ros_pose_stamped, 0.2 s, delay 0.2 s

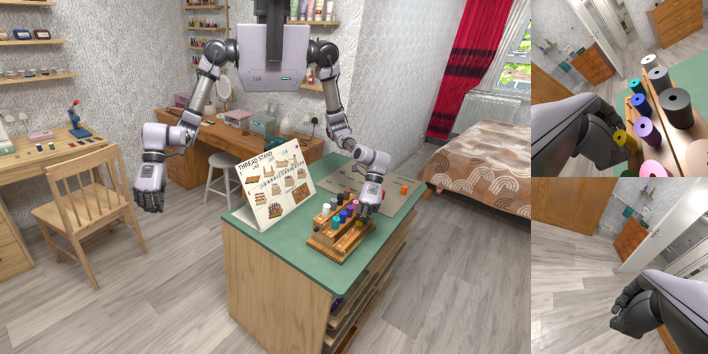R 530 -409 1007, 0 0 -100, 99 -14 0, 3, tips 15 37 125, 21 56 125, 5 55 125, -12 57 122, -30 57 109. L 452 306 859, 1 -3 -100, -86 51 -2, 21, tips 15 -29 124, 22 -65 125, 5 -66 125, -12 -43 56, -28 -40 52. Base. Camera 1251 -177 1510, -86 11 -49, 12 99 2
right_pose: {position: {x: 0.5296, y: -0.4095, z: 1.0071}, orientation: {x: -0.754, y: -0.657, z: 0.000, w: 0.002}}
right_gripper: {position: 0.0035}
right_thumb: {thumb_x: 0.0149, thumb_y: 0.0374, thumb_z: 0.1249}
right_index: {index_x: 0.0212, index_y: 0.0562, index_z: 0.1254}
right_middle: {middle_x: 0.0050, middle_y: 0.0554, middle_z: 0.1247}
right_ring: {ring_x: -0.0116, ring_y: 0.0566, ring_z: 0.1217}
right_little: {little_x: -0.0302, little_y: 0.0573, little_z: 0.1093}
left_pose: {position: {x: 0.4516, y: 0.3060, z: 0.8588}, orientation: {x: 0.496, y: -0.868, z: 0.013, w: 0.004}}
left_gripper: {position: 0.0213}
left_thumb: {thumb_x: 0.0152, thumb_y: -0.0289, thumb_z: 0.1244}
left_index: {index_x: 0.0221, index_y: -0.0649, index_z: 0.1248}
left_middle: {middle_x: 0.0050, middle_y: -0.0655, middle_z: 0.1252}
left_ring: {ring_x: -0.0118, ring_y: -0.0429, ring_z: 0.0564}
left_little: {little_x: -0.0276, little_y: -0.0396, little_z: 0.0520}
base: {forward: 0.0000, left: 0.0000, turn_left: 0.000}

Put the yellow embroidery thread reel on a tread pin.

right_pose: {position: {x: 0.5294, y: -0.4094, z: 1.0074}, orientation: {x: -0.754, y: -0.657, z: 0.000, w: 0.002}}
right_gripper: {position: 0.0040}
right_thumb: {thumb_x: 0.0143, thumb_y: 0.0380, thumb_z: 0.1241}
right_index: {index_x: 0.0211, index_y: 0.0562, index_z: 0.1254}
right_middle: {middle_x: 0.0050, middle_y: 0.0560, middle_z: 0.1253}
right_ring: {ring_x: -0.0118, ring_y: 0.0565, ring_z: 0.1218}
right_little: {little_x: -0.0304, little_y: 0.0572, little_z: 0.1093}
left_pose: {position: {x: 0.4515, y: 0.3061, z: 0.8429}, orientation: {x: 0.496, y: -0.868, z: 0.013, w: 0.004}}
left_gripper: {position: 0.0066}
left_thumb: {thumb_x: 0.0158, thumb_y: -0.0324, thumb_z: 0.1234}
left_index: {index_x: 0.0221, index_y: -0.0634, index_z: 0.1249}
left_middle: {middle_x: 0.0050, middle_y: -0.0630, middle_z: 0.1241}
left_ring: {ring_x: -0.0117, ring_y: -0.0413, ring_z: 0.0603}
left_little: {little_x: -0.0276, little_y: -0.0391, little_z: 0.0536}
base: {forward: 0.0000, left: 0.0001, turn_left: 0.000}
